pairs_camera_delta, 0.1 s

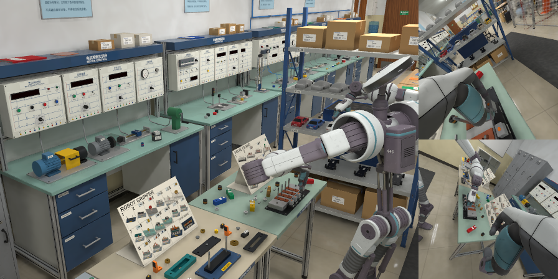R 883 -110 2634, 0 94 34, -93 12 -34, 22, tips 24 29 133, 25 88 135, 9 54 92. L 577 287 2428, 0 94 33, -57 27 -77, 8, tips 21 -37 153, 24 -75 154, 9 -55 79. Base. Camera 1169, 0 -94 -34

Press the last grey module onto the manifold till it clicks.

R: position x=+0 y=+0 z=+0 grip=+1 thumb thumb_x=+0 thumb_y=+0 thumb_z=+0 index index_x=+0 index_y=+0 index_z=+0 middle middle_x=+0 middle_y=-1 middle_z=+0 | L: position x=-1 y=+1 z=+2 rotation rx=+1.0 ry=-2.1 rz=-0.2 grip=-8 thumb thumb_x=+3 thumb_y=-20 thumb_z=-6 index index_x=+3 index_y=+18 index_z=-6 middle middle_x=+0 middle_y=+0 middle_z=+0 | base forward=+0 left=+0 turn_left=+0.0
